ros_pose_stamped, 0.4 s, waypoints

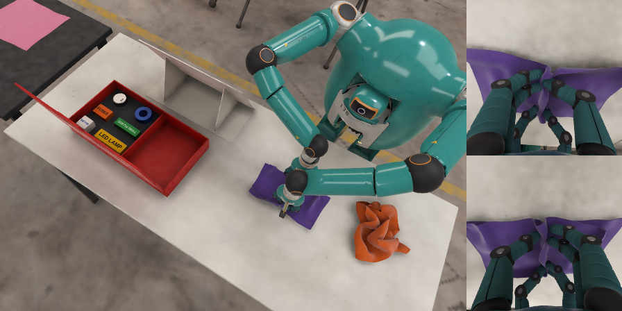R 405 -4 18, 9 5 -99, -29 96 2, 12, tips 0 -15 145, 12 17 146, -12 12 147. L 491 19 17, -11 -1 -99, 29 -96 -2, 0, tips 0 6 141, 12 -10 144, -12 -9 144. Base. Camera 917 101 1041, -37 -30 -88, -71 71 6
right_pose: {position: {x: 0.4055, y: -0.0037, z: 0.0183}, orientation: {x: -0.146, y: 0.988, z: 0.018, w: 0.048}}
right_gripper: {position: 0.0123}
right_thumb: {thumb_x: 0.0000, thumb_y: -0.0145, thumb_z: 0.1451}
right_index: {index_x: 0.0115, index_y: 0.0173, index_z: 0.1458}
right_middle: {middle_x: -0.0115, middle_y: 0.0124, middle_z: 0.1466}
left_pose: {position: {x: 0.4915, y: 0.0190, z: 0.0166}, orientation: {x: -0.988, y: -0.146, z: 0.053, w: 0.002}}
left_gripper: {position: 0.0000}
left_thumb: {thumb_x: 0.0000, thumb_y: 0.0056, thumb_z: 0.1406}
left_index: {index_x: 0.0115, index_y: -0.0103, index_z: 0.1440}
left_middle: {middle_x: -0.0115, middle_y: -0.0088, middle_z: 0.1442}
base: {forward: 0.0000, left: 0.0000, turn_left: 0.000}

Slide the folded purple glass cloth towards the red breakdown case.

right_pose: {position: {x: 0.4055, y: -0.0060, z: 0.0134}, orientation: {x: -0.146, y: 0.988, z: 0.014, w: 0.047}}
right_gripper: {position: 0.0000}
right_thumb: {thumb_x: 0.0000, thumb_y: -0.0073, thumb_z: 0.1456}
right_index: {index_x: 0.0115, index_y: 0.0125, index_z: 0.1469}
right_middle: {middle_x: -0.0115, middle_y: 0.0032, middle_z: 0.1472}
left_pose: {position: {x: 0.4915, y: 0.0193, z: 0.0139}, orientation: {x: -0.988, y: -0.145, z: 0.056, w: 0.001}}
left_thumb: {thumb_x: 0.0000, thumb_y: -0.0124, thumb_z: 0.1308}
left_index: {index_x: 0.0115, index_y: 0.0077, index_z: 0.1361}
left_middle: {middle_x: -0.0115, middle_y: 0.0072, middle_z: 0.1371}
base: {forward: -0.0005, left: 0.0000, turn_left: 0.000}
